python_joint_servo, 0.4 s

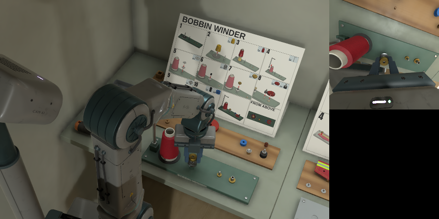R joints 8 -6 -11 137 -2 50 -32, 328 -100 65, -1 0 -100, 24 -97 0, 24. Torso joints 355. Base. Camera -419 -249 1046, 66 21 -72, 31 -95 1
arm.servo_j([0.145, -0.106, -0.199, 2.385, -0.030, 0.867, -0.561])
arm.gripper.move(0.024)
torso.move(0.355)
base.move(0.000, 0.000, 0.000)

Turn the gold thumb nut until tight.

arm.servo_j([0.218, -0.102, -0.131, 2.383, -0.017, 0.859, 0.362])
arm.gripper.move(0.012)
